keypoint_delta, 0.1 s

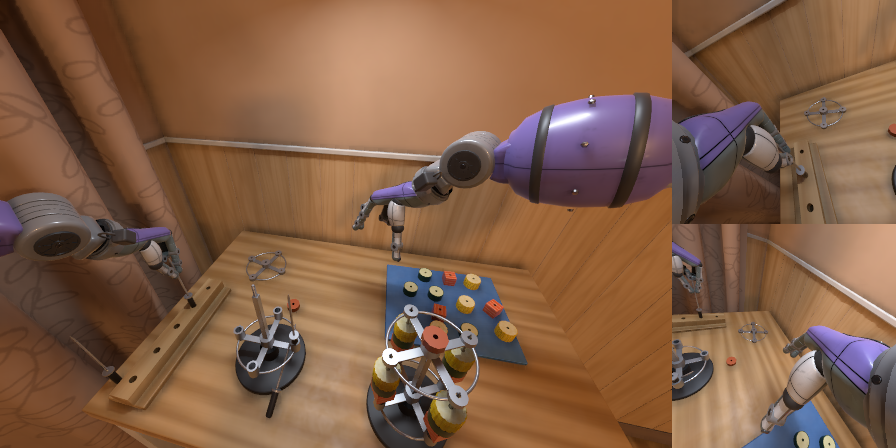R 81 306 391, -22 97 -14, -53 0 85, 96, tips 15 -12 123, 24 104 125, 6 106 125, -10 40 66. L -341 376 371, 16 99 1, 5 0 -100, 0, tips 15 -39 124, 16 -53 126, 7 -44 66, -10 -41 58. Base. Camera 530, 0 57 82, 100 0 0

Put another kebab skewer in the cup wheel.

R500500500t500500500i499502499m500500500r500500500 L502479499500500500500500500t501495499i501506498m500500500r500500500 B500500500
